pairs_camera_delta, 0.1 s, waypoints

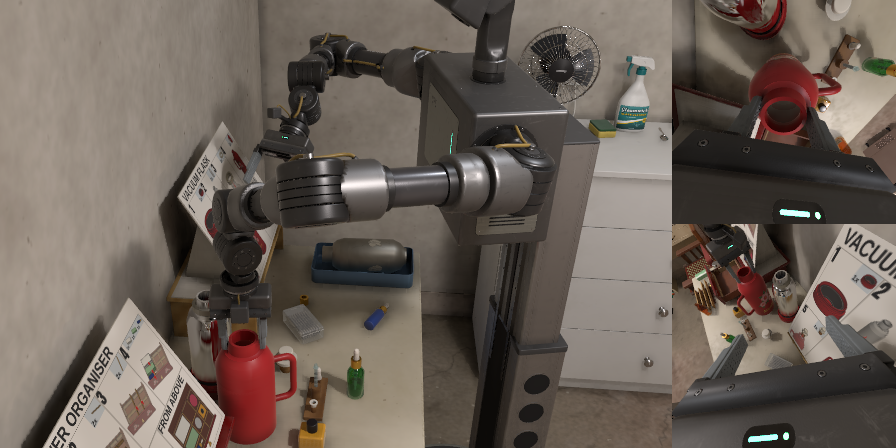R -145 -90 1619, -35 88 -31, -90 -23 37, 110. L -176 224 1383, -1 86 50, 100 -1 4, 61. Base. Camera 1955, 1 -87 -50

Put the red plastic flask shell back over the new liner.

R: position x=+1 y=+1 z=+0 rotation rx=-0.1 ry=+0.2 rz=+0.1 | L: position x=-1 y=-40 z=-22 rotation rx=-0.2 ry=+0.6 rz=+0.1 grip=-10 | base forward=+0 left=+0 turn_left=+0.0
